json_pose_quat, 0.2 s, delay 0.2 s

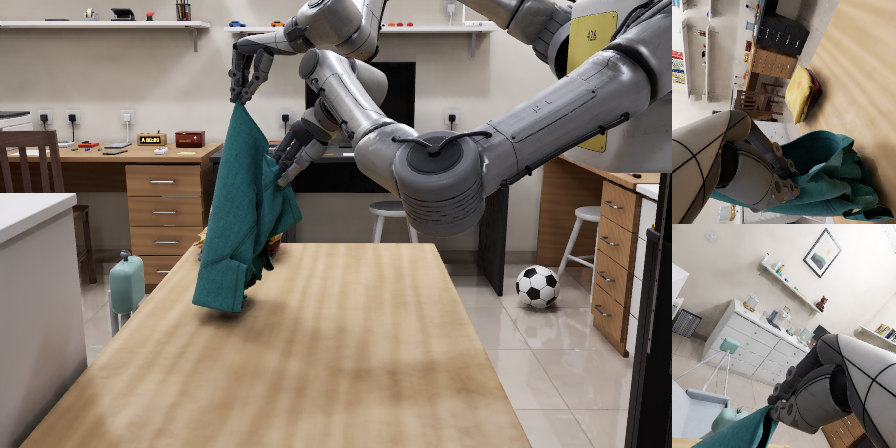R 729 -82 1164, 37 -18 -91, 82 -39 41, 0, tips 17 44 135, 26 55 136, 6 52 136, -11 51 132. L 650 -28 1017, 62 13 -77, -21 98 0, 0, tips 17 -42 135, 25 -55 136, 6 -52 136, -11 -51 131. Base. Camera 528 1154 1222, 2 -97 -24, -100 -2 0
{"right": {"position": [0.729, -0.082, 1.164], "rotation": [0.179, 0.827, 0.521, 0.112], "gripper": 0.000, "thumb": [0.017, 0.044, 0.135], "index": [0.026, 0.055, 0.136], "middle": [0.006, 0.052, 0.136], "ring": [-0.011, 0.051, 0.132]}, "left": {"position": [0.650, -0.028, 1.017], "rotation": [0.335, -0.102, 0.936, 0.034], "gripper": 0.000, "thumb": [0.017, -0.042, 0.135], "index": [0.025, -0.055, 0.136], "middle": [0.006, -0.052, 0.136], "ring": [-0.011, -0.051, 0.131]}, "base": [0.000, 0.000, 0.000]}

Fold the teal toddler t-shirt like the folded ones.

{"right": {"position": [0.728, -0.083, 1.159], "rotation": [0.176, 0.771, 0.596, 0.140], "thumb": [0.019, 0.061, 0.129], "index": [0.023, 0.044, 0.132], "middle": [0.006, 0.047, 0.133], "ring": [-0.011, 0.052, 0.132]}, "left": {"position": [0.650, -0.011, 1.030], "rotation": [0.309, -0.095, 0.946, 0.033], "thumb": [0.019, -0.060, 0.128], "index": [0.022, -0.043, 0.132], "middle": [0.006, -0.047, 0.133], "ring": [-0.011, -0.052, 0.131]}}
